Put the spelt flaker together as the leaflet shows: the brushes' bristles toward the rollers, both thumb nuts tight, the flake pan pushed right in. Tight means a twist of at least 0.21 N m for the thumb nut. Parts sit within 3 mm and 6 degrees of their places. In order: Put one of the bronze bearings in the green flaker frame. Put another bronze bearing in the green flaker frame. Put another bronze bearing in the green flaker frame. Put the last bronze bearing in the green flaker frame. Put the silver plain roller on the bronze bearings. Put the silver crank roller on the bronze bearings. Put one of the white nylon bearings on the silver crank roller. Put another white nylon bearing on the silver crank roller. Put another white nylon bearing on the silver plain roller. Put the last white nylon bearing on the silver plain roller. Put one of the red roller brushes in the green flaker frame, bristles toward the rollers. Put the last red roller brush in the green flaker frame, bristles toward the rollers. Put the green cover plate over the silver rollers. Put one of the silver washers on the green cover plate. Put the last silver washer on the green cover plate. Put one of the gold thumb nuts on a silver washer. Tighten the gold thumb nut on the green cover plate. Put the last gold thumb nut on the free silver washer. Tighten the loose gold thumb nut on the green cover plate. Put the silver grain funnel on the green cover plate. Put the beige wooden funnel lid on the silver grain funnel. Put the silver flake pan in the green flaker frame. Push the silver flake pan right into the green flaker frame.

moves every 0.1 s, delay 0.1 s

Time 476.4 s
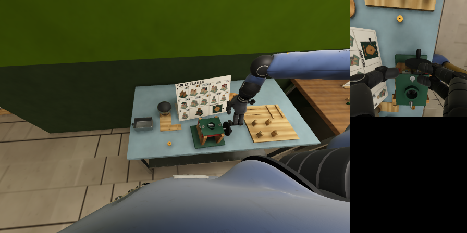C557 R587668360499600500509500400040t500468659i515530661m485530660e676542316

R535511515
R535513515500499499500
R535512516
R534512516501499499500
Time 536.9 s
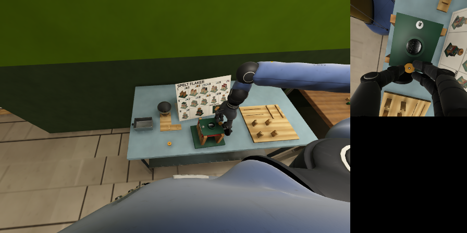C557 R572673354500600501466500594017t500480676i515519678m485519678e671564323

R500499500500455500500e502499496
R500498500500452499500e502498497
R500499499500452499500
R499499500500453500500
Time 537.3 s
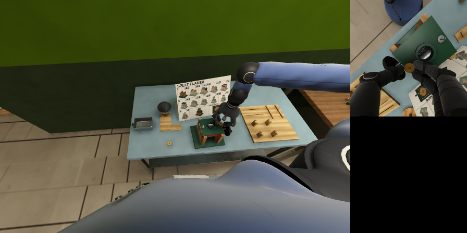C557 R572673354500600500417500556020t500478676i515520678m485521678e671564323

R499499500500453500500
R499498500500453500500
R499498499500453499500e502497499
R499498499500453499500e501496500
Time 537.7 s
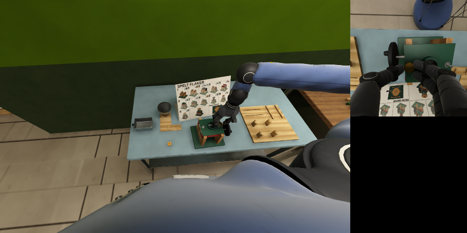C557 R572674355500600500401500488020t500478676i515521678m485521678e671565323

R498499500500452500500
R498499500500452500500
R498499499500452500500
R498498499500453500500
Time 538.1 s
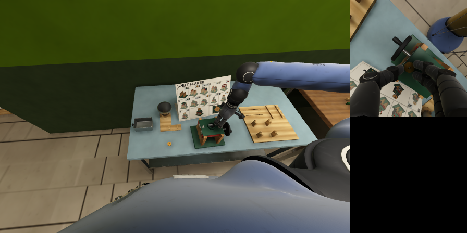C557 R572674355500600500433500426020t500478676i515521678m485521678e671564324

R498498499500453499500e501497500
R498499499500453499500e502496500
R498499499500452500500
R498499498500453500500
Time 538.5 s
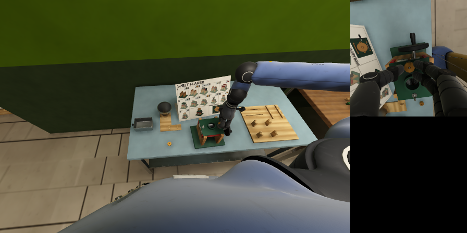C557 R572673355500600500498500400020t500478676i515521678m485521678e670563325

R498498498500453500500
R498498498500453500500
R498498498500453500500e502497498
R499499498500453500500e501496498
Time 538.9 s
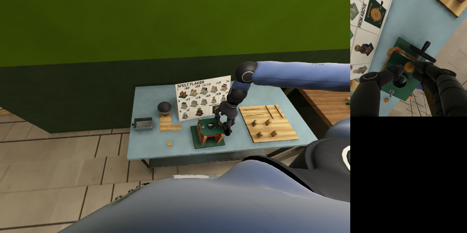C557 R571673355500600500564500423020t500478676i515521678m485521678e670564325

R499499498500452500500t500503500i500497500m500497500e502498497
R499498498501452500500t500502500i500499500m500498500e503499495
R499498498501452500500t500503500i500498500m500497500e503499495
R499498498500453500500e502498496
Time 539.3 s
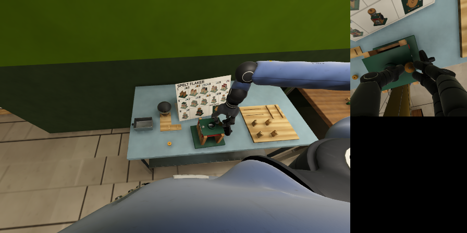C557 R571673354500600500599500484017t500480676i515519678m485519678e670562325

R499499497500453499500e502499497
R499499497500455499500t500502500i500499500m500498500e502499497
R499499498500458500500t500500501i500500501m500500501
R500499499500467500500i500499500m500501500e503496496
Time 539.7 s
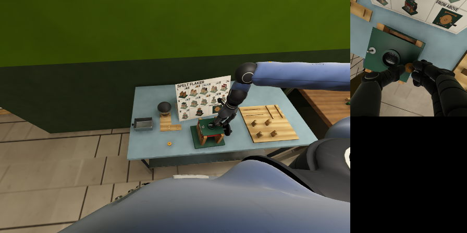C557 R571673354501600501586499551014t500481676i515518678m485518678e670563325

R500500498500476500500t500499500m500501500e501492499
R499499498500486500500i500499500e501492499
hold
R499499499500499500500
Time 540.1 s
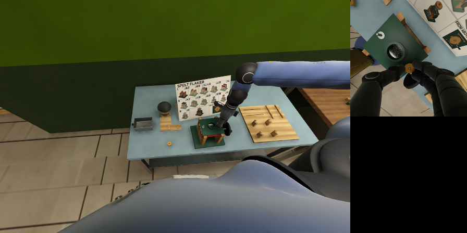C557 R571673354500600501561499580014t500481677i515518678m485518678e670560326

hold
hold
hold
R499499499
R499500499500506500500
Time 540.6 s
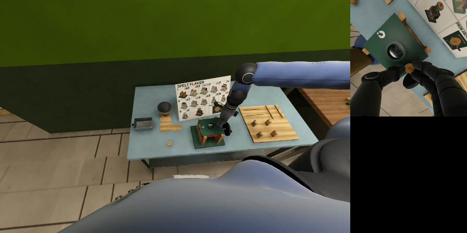C557 R571674354500600501560499580014t500481676i515518678m485518678e670560326

R498500499500513500500
R498500499500522500500
R499500499500529500500
R499500499500532500500m500499500
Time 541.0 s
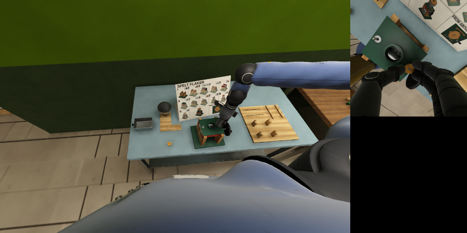C557 R571674354500600501574499567015t500481676i515518678m485519678e670561326

R499500499500532500500
R498500499500533500500m500498500
R499499499500533500500
R499499499500532500500
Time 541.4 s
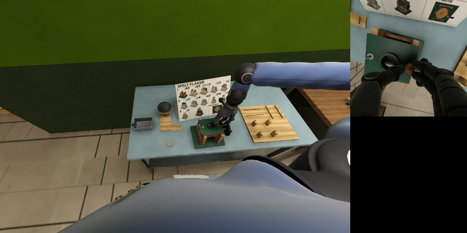C557 R571675354500600500597500525016t500480676i515518678m485519679e669562326

R499500499501532500500i500501500m500497499
R499500499501533500500
R499500499500533500500
R499500499500533500500t500501501m500497499
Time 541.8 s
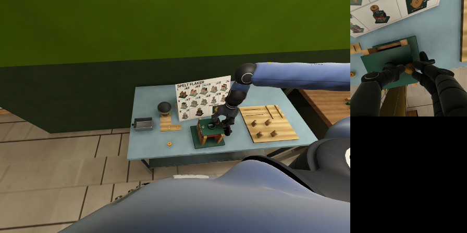C557 R571675355500600501597500476015t500480676i515518678m485519678e670563325

R498499500500533500500
R499499500500533500500
R499500499500533500500t500501500m500496499
R499500499501532500500
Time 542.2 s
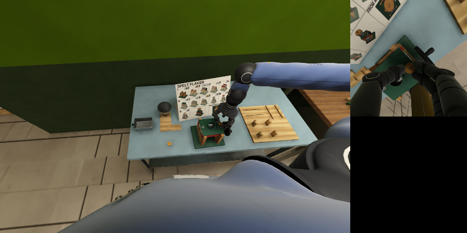C557 R571675355500600500574500433016t500480677i515519678m485519678e670563325

R500500500501532500500t500501499i500499500m500497499
R500500500500533500500
R500500499500533500500
R500499499500533500500
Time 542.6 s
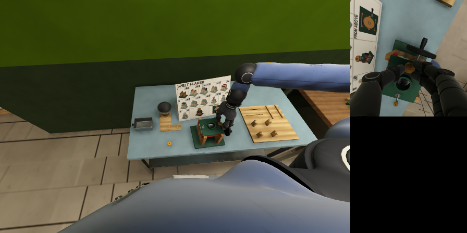C557 R571675355500600500533500406015t500480677i515519678m485517678e670564325

R500500499500533500500
R500500499500533500500t500502499
R500499499501533500500
R500500499501533500500i500499500m500499499
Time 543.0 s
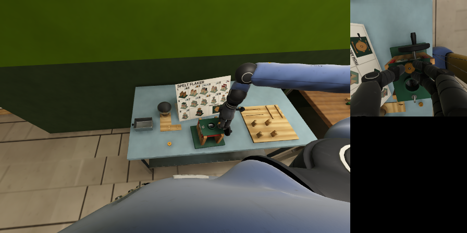C557 R572675355500600500485500401015t500480677i515518678m485517678e670565324

R500500499500533500500
R500499499500532500500i500498501m500499500
R499500498500532500500t500502499
R499500498500533500500m500499500
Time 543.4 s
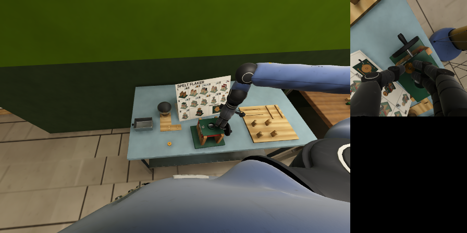C557 R572675355500600500440500420015t500480677i515518678m485517677e670566324

R500500498500533500500i500499500
R500500498501533500500t500503499
R499500498501533500500
R499499498500533500500i500499499
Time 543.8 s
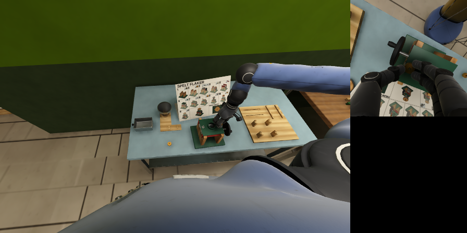C557 R572675355500600500409500459015t500480676i515517679m485517678e671566323

R499500498500532500500t500503500
R499500498500533500500
R499500498500533500500t500503500
R498500498500533500500m500500501
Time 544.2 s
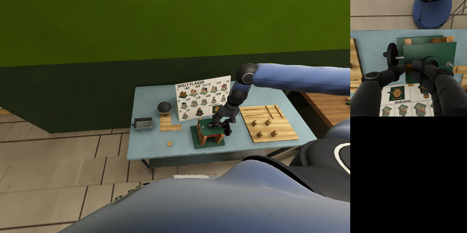C557 R572675354500600500400500507014t500481677i515517678m485518678e671567323

R498499499501532500500i500500499
R498500499501532500500m500499500
R498500498500533500500
R498500498500533500500i500500501
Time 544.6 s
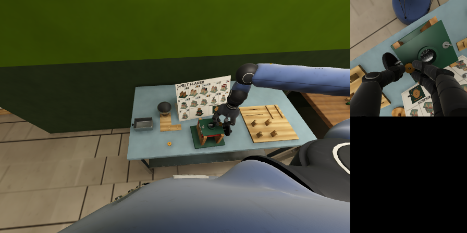C557 R572675354501600501415500553015t500481677i515518677m485518679e671568322

R498500498500533500500
R498499499501532501500
R498500499501532501500
R498500499500533500500
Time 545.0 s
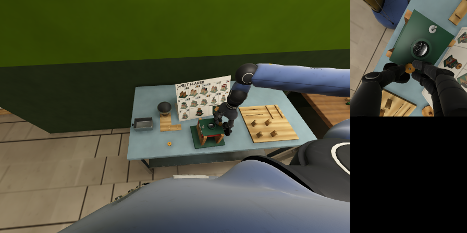C557 R572675354500600500451500587015t500481677i515518678m485518678e671569322

R497499499500530500500t500502499m500498499
R497500499500524500500
R498500499501515500500
Rt500502499
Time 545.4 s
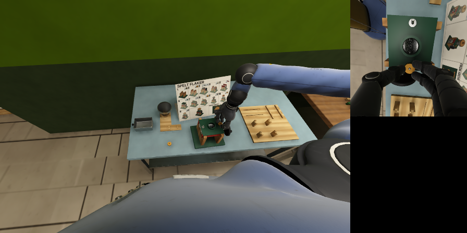C557 R572675354500600500492500600014t500481677i515517678m485518678e670570322

R499499499500501500500
hold
hold
R499498499t500498500i500504500m500501500
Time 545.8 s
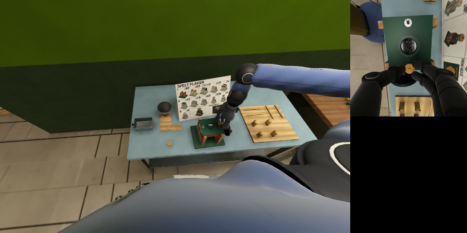C557 R572675354500600500498500600014t500481676i515518678m485518678e670570322

R499497499501499500500t500497500i500505500e503492498
R499496499500492500500m500502499e503487500
R499495499500484500500t500498500i500502500m500502500e502486500
R499496499500476500500i500499500e503487499
